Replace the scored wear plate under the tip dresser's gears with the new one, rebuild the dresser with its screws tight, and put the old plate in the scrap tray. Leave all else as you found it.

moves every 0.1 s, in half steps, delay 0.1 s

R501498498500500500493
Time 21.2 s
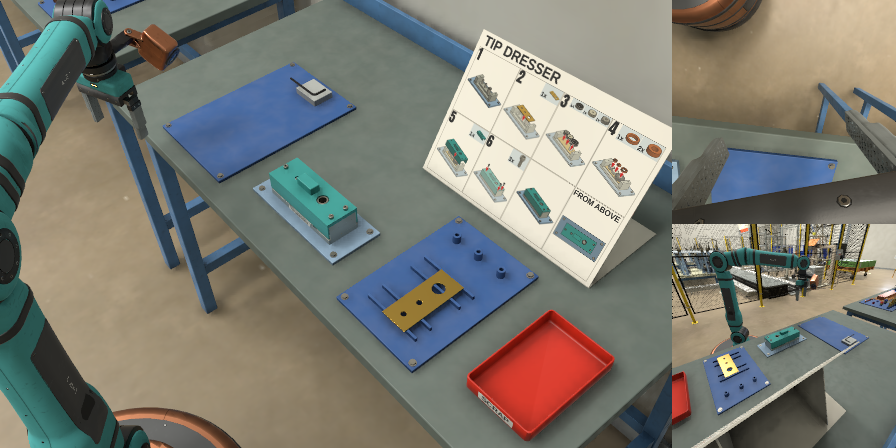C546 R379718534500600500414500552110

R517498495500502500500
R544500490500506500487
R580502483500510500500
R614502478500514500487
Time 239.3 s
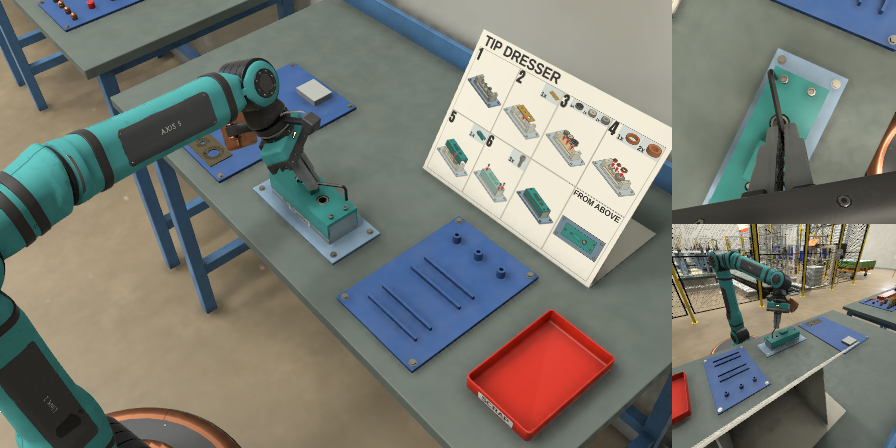C546 R476728496540591490476500403004

hold
hold
R496506488503496499500
R495512479507494498500
R493514478
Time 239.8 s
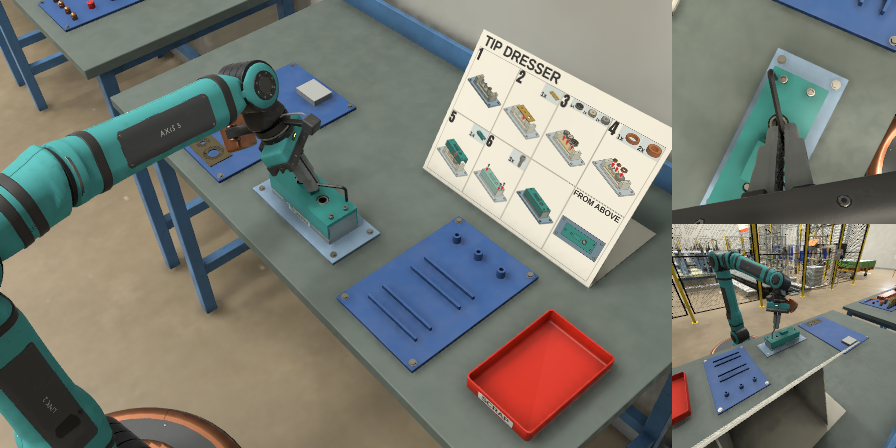C546 R476729495540591491478500403004

R495510485505496498500
R498506495
R498504499
R498500499500502500500
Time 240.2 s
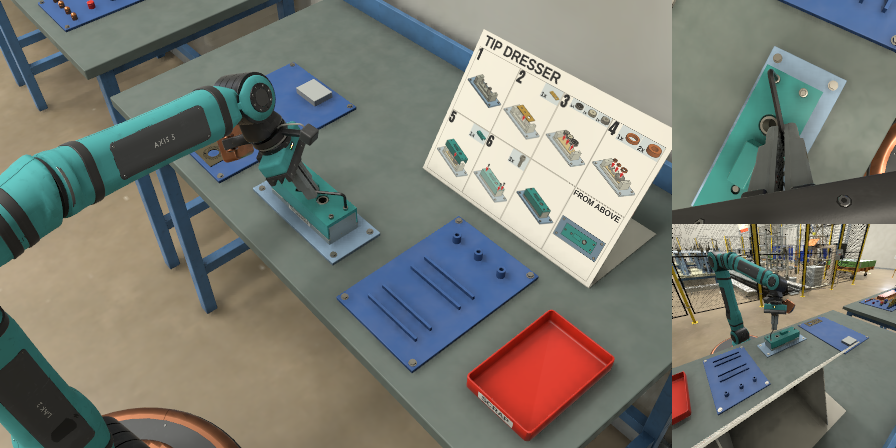C546 R475731493541591494480503402004

R498500499500508500500
R501500504500514500500
R501502509500522500500
R504502512499528502500
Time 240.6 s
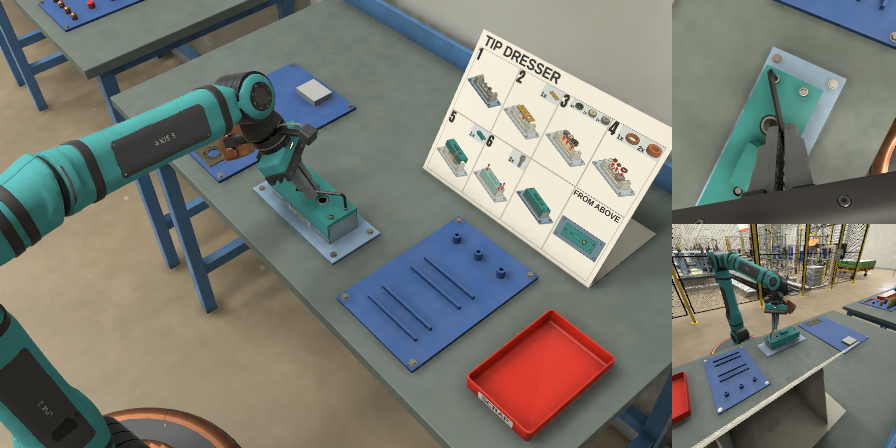C546 R475731494542591493476503403004

R505502515499530502500
R506502513501530503500
R506498513500528500500
R502500505501514498500
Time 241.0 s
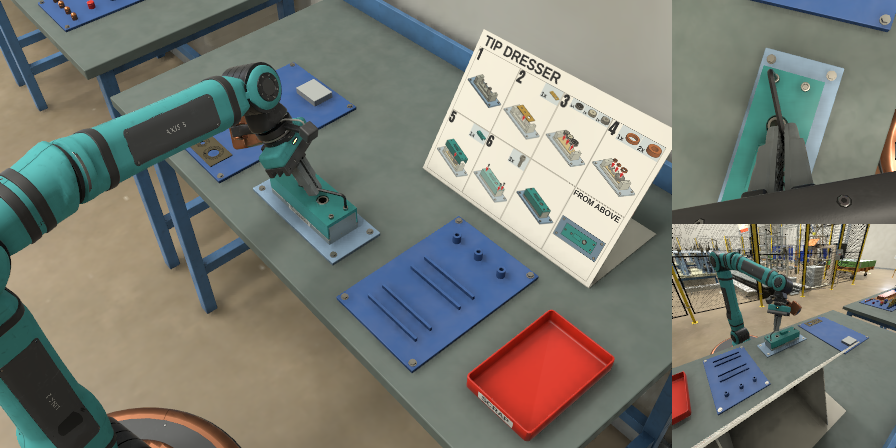C546 R476731496539591485460502408004

R499500497501498498500
R496500492503486499500
R497500490502482501500
hold
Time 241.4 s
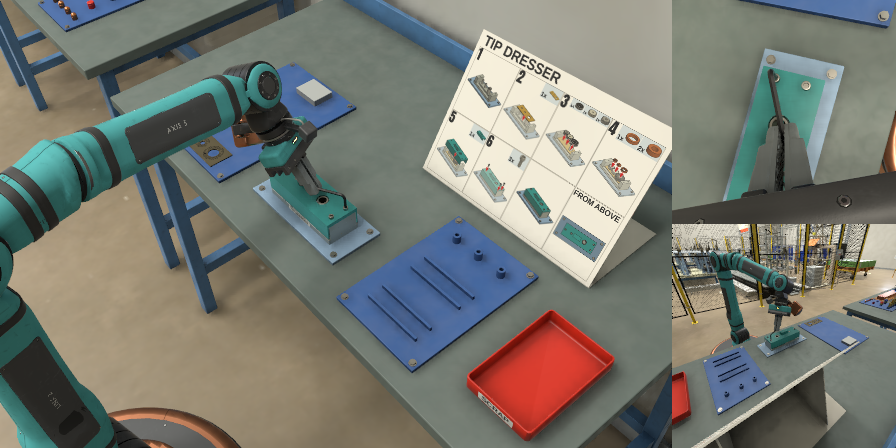C546 R476731496540591486460503408004

R498502495
hold
hold
R501500503500508500500
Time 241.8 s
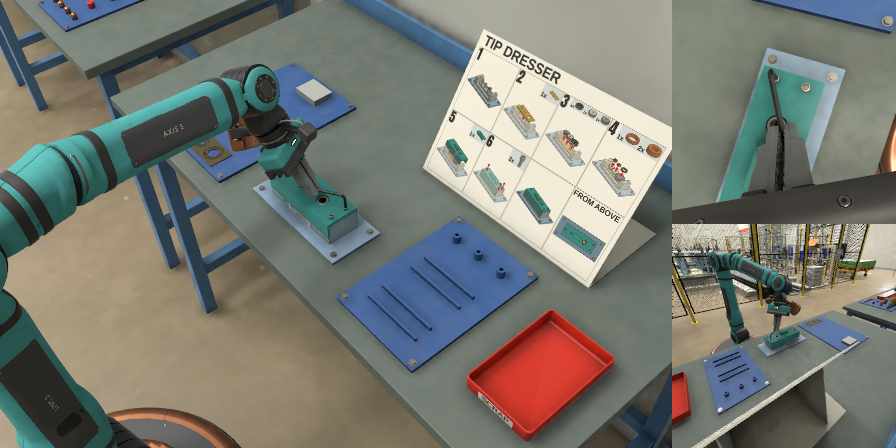C546 R476732495541591487464503407004

R504500508501516503500
R506500513501526503500
R509500516502534501500
R511500517500538500500
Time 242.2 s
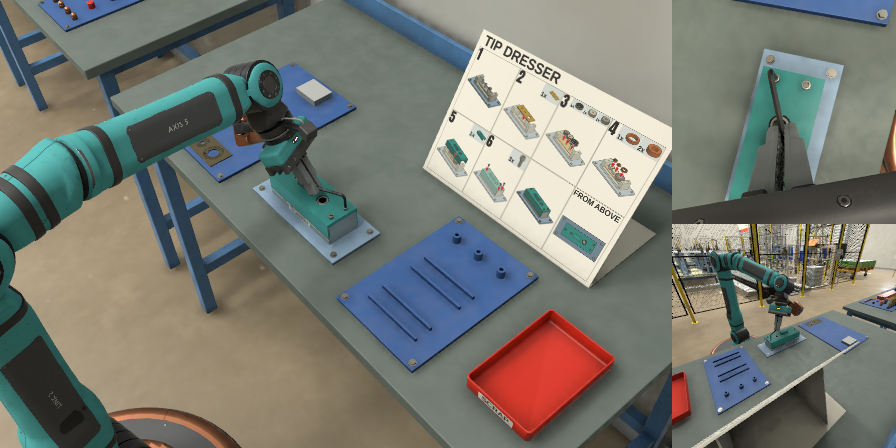C546 R476731497539591484455503411004

R515500518500544500500
R517500519502548501500
R519500519503550499500
R523500519503554499500
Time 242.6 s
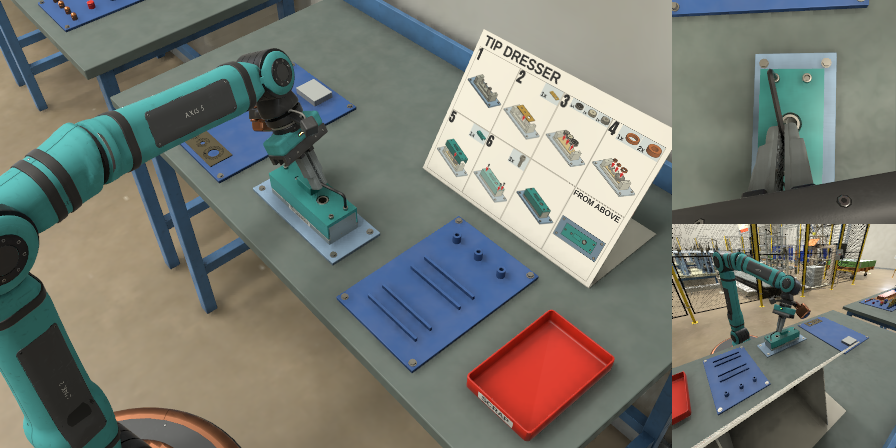C546 R478731500533591475435502424004

R525500519501556498500
R528500516501560498500
R531500515501560498500
R533500514501562498500
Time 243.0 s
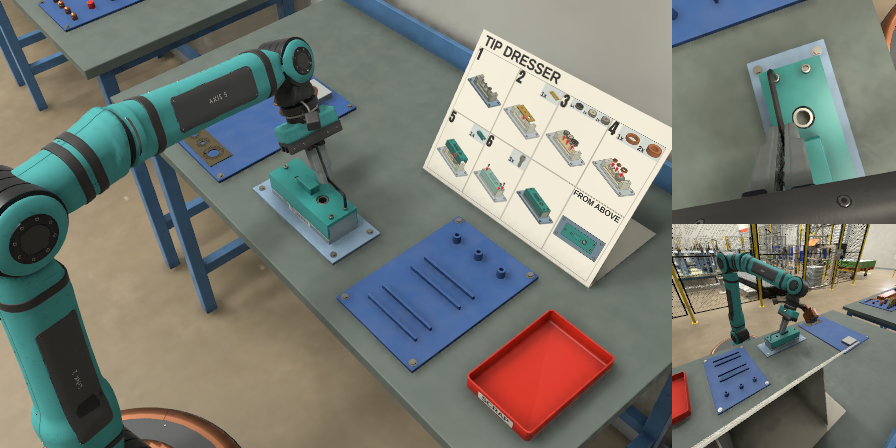C546 R482731503524591466415502447004

R535500510501564498500
R538500507501566498500
R539500505501568498500
R540500501501568496500
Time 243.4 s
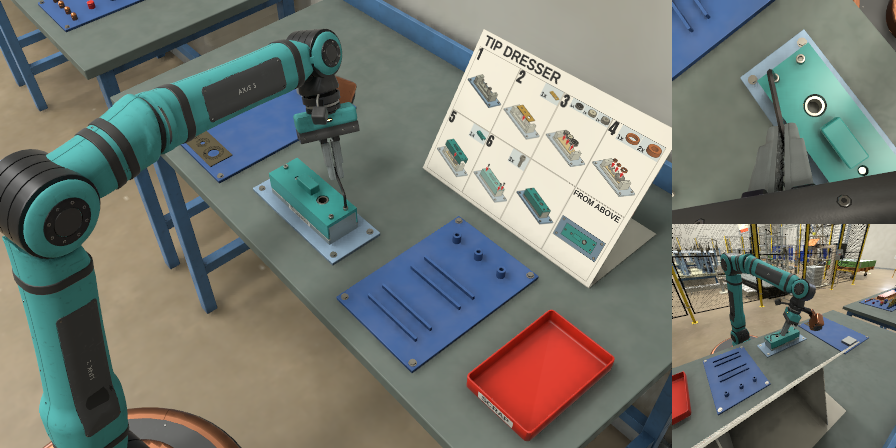C546 R486731504510591460402502479004

R541500497501568496500
R541500493499570496500
R542500489501570498500
R541500485499570497500
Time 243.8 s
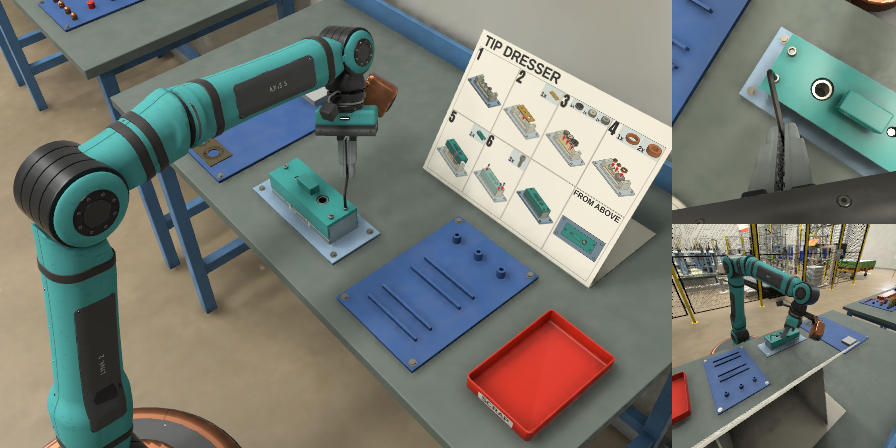C546 R492731505495591458401502517004

R539500480499570497500
R538500477499568497500
R535500472499568497500
R534500470499568497500
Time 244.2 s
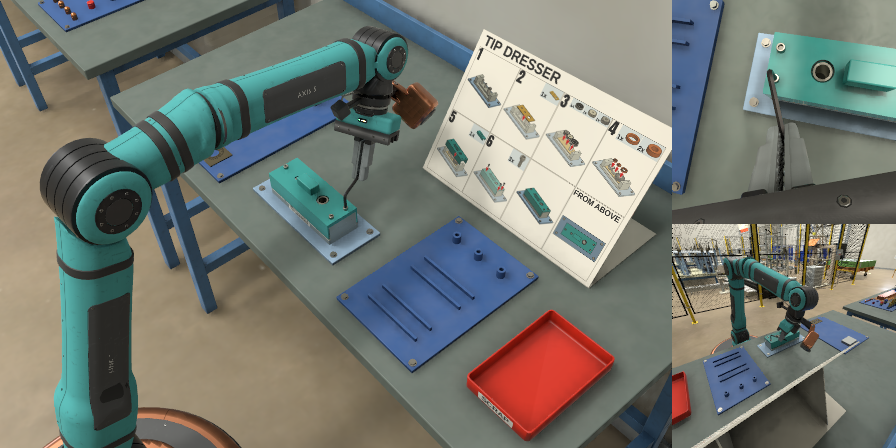C546 R497731503479591463414501552004

R531500466497568497500
R527500465497566497500
R524500462497564497500
R520500460497564497500
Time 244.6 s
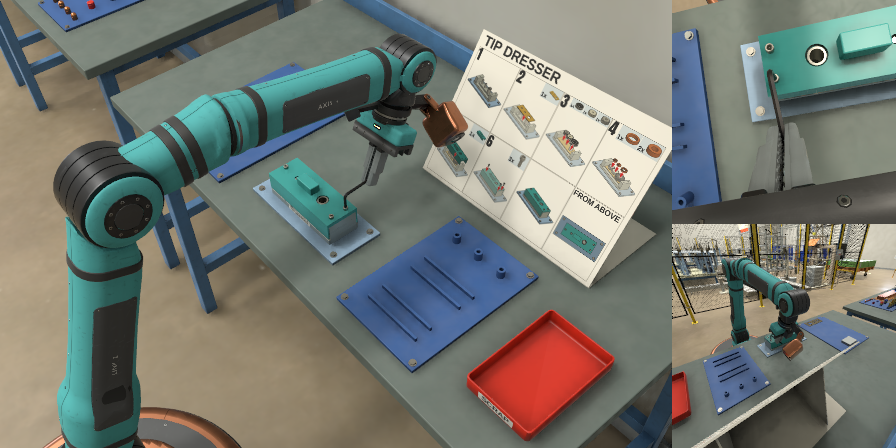C546 R501731499468591473438501579004

R516500459497562497500
R515500458496560499500
R510500459496558499500
R506500458496556499500
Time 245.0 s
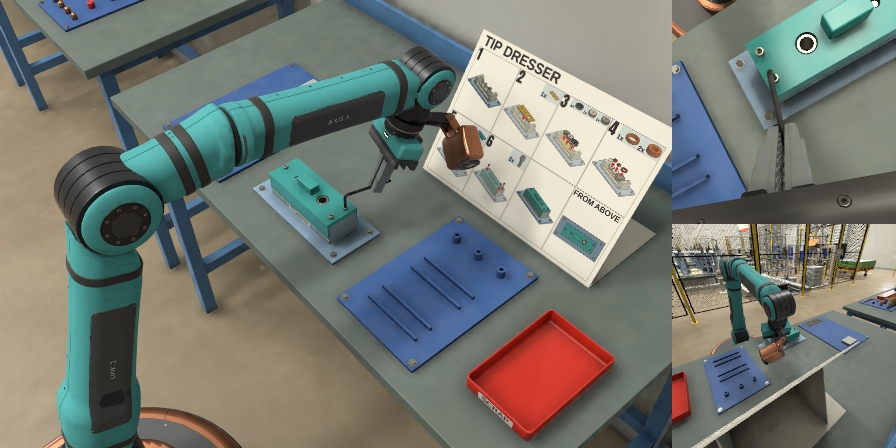C546 R503731495461591486468501595004

R504500459494554498500
R502500458494552498500
R499500460494548500500
R497500461496546501500
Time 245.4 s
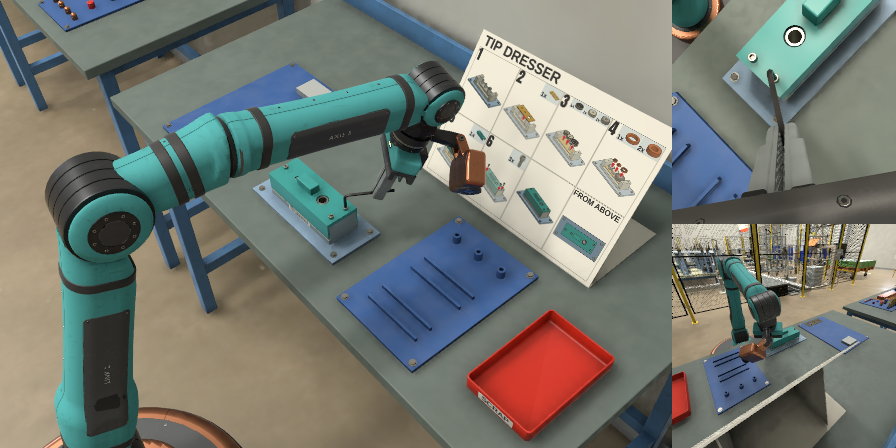C546 R504731491459591498496501600004

R494500462496544501500
R492500463496542501500
R491500465496540501500
R488500466493536502500
